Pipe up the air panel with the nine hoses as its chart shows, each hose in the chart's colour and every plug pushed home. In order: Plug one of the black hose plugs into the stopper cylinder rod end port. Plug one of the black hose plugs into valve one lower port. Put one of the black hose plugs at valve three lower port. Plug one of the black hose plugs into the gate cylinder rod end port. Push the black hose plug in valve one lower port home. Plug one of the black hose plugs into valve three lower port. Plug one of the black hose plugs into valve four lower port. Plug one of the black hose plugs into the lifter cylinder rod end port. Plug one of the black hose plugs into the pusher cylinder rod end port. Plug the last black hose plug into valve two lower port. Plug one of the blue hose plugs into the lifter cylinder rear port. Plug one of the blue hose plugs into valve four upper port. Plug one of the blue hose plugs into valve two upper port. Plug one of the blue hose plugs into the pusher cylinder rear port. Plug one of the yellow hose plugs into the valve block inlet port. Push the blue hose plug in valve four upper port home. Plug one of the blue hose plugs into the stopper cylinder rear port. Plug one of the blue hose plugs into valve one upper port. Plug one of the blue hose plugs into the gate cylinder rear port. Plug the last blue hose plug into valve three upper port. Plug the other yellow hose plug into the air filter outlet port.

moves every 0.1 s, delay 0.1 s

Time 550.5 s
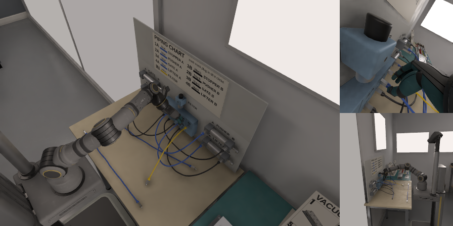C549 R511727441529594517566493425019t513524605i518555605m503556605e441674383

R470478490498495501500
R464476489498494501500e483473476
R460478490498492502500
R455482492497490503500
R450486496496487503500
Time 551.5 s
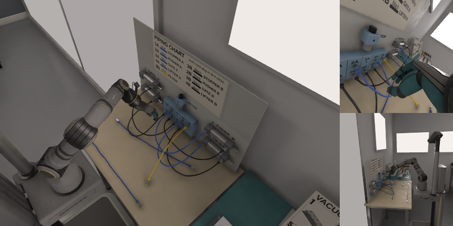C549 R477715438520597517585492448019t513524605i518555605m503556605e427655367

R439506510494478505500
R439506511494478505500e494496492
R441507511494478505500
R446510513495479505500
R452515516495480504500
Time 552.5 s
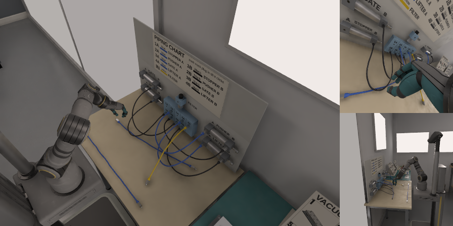C549 R434728451501600507600498504019t513524605i518555605m503556605e424653374

R475535529496484503500e512516537
R477535529497485503500
R479534527497486503500t500499500i500501500
R483533524498489502500
R488531520498491502500m500501500
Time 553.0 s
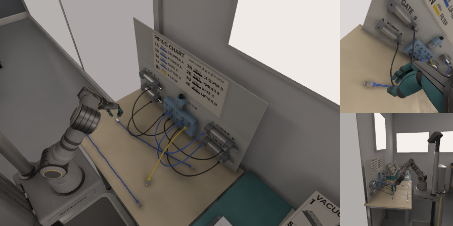C549 R425741461497600502597502523019t513524605i518555605m503556605e427658386

R494527516
R498523512
R500517508
R501512504
hold
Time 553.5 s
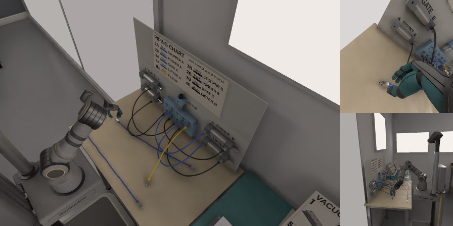C549 R422751468495600500595505531020t513523605i518556605m503556605e429665395

hold
hold
hold
R501500500500498500500e504502498
R501501500500496500500
R502502500500492500500
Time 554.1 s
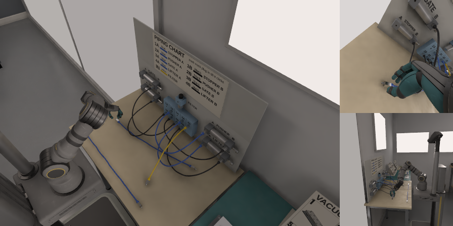C549 R422753468495600500595504532020t513523605i518556605m503556605e430666396

R503502500500489500500
R503503499500488500500
R503503500500487500500
R503503500500487500500
R503503500500486500500
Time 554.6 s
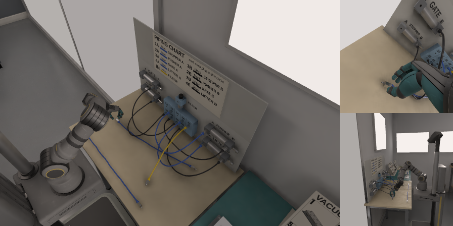C549 R423754468495600499590504544020t513523605i518556605m503556605e431666394

R503503499500486500500
R503503499501486500500
R503503499501486501500
R503504500500486501500e507503490
R503504500500488500500
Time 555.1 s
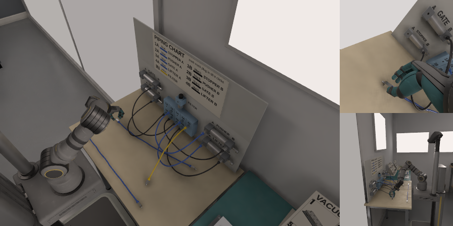C549 R424756468496600499578504562020t513523605i518556605m503556605e433665389

R503505500500490500500
R502507499500493500500
R502509499
R501510499
R501511500
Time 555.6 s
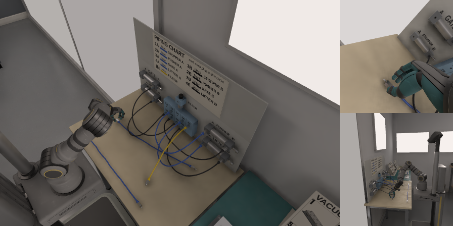C549 R425759468496600498571505570020t513523605i518556605m503556605e435667388

R500509500
R500506500
hold
hold
hold
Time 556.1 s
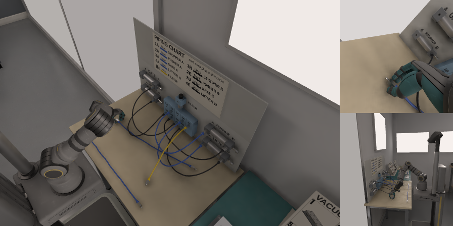C549 R425761468496600498571504570020t513523605i518556605m503556605e435668389

Rt500504500i500497500m500497500
Rt500506500i500495500m500495500
hold
R500502499t500506500i500494500m500495500
Rt500501500i500498500m500495500
R500502499t500504499i500496499m500499500
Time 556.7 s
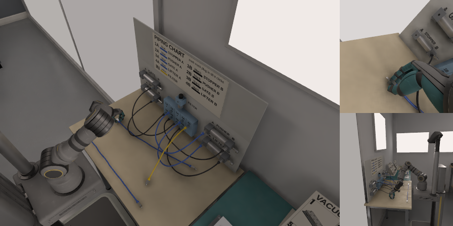C549 R425761468496600498571504570013t513527605i518553606m503552605e435668389

Rt501510497i500493498m501498499
Rt501515495i499490497m501497498
Rt501515495i499490497
Rt501515495i499489496m500495498
hold
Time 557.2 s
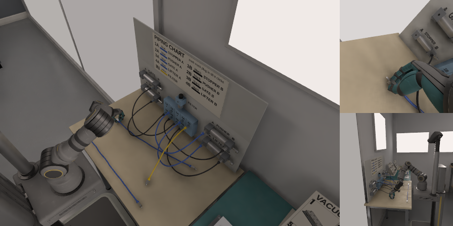C549 R425761468496600498571504570010t513529605i517552606m504551605e435668389

hold
R500501500
R500500500
R500499500
R500497500
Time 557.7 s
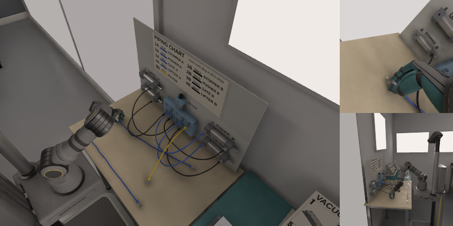C549 R425761468496600498571504570009t512528605i517551605m503551605e435668389

R501495500
R501494499
R500494499
R498494498
R496494497
